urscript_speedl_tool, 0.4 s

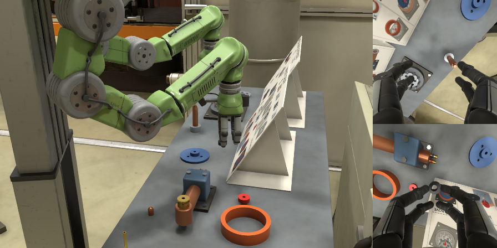R 110 548 1098, 0 100 1, -3 -1 100, 21, tips 18 -18 146, 18 19 146, -18 9 143, -18 -10 143. L 81 528 1494, 0 100 0, -94 0 -33, 90, tips 19 53 146, 18 -53 147, -18 -53 147, -18 54 146. Base. Camera 699, -1 41 91, 100 2 0

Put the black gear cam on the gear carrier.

speedl(in_tool([0.000, 0.002, 0.000, 0.00, 0.00, 0.00]), a=5) # right
rq_move(243) # right
set_thumb([0.000, 0.000, 0.000]) # right
set_index([0.000, 0.000, 0.000]) # right
set_middle([0.000, 0.000, 0.000]) # right
set_ring([0.000, 0.000, 0.000]) # right
speedl(in_tool([-0.002, -0.001, 0.001, 0.00, -0.01, 0.00]), a=5) # left
rq_move(73) # left
set_thumb([0.000, 0.000, 0.000]) # left
set_index([0.000, 0.000, 0.000]) # left
set_middle([0.000, 0.000, 0.000]) # left
set_ring([0.000, 0.000, 0.000]) # left
set_base([0.000, 0.122, 0.000])
